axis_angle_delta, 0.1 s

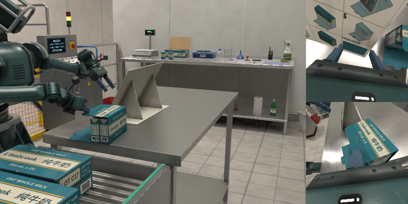R 489 -192 132, 31 81 -50, 93 -36 0, 0. L 488 169 158, 63 -11 -77, -17 -99 0, 78. Base. Camera 945 -1456 471, -13 96 -23, 99 14 0

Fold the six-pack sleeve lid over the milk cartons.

right position: 0.0 0.1 -0.1; rotation: 0.00 0.00 -1.00 0.5; gripper: 0.1
left position: 0.0 0.0 0.0; rotation: -0.97 0.23 -0.05 0.1
base: 0.0 0.0 0.0
